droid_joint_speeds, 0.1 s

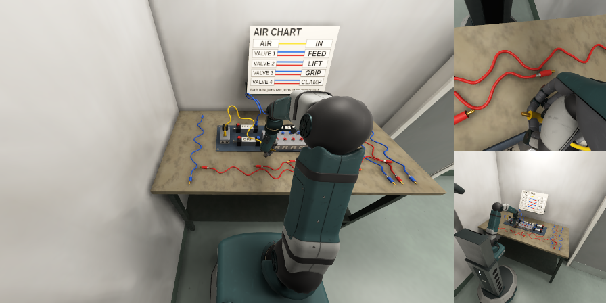R joints 3 22 104 57 -125, 525 -62 901, 28 -51 -81, -44 68 -58, 0, tips 10 37 104, 19 56 107, 6 45 63. Torso joints 524. Base. Head 0 49. Camera 18 173 1473, 66 0 -75, -1 -100 0

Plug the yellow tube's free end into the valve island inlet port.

[0.10, 0.50, -0.56, 1.10, -0.69, 1.00, 0.000, 0.000, 0.000, 0.000, 0.000, 0.000, 0.000, 0.000, 0.000, 0.000, 0.000, 0.000, 0.00, 0.00, 0.00]
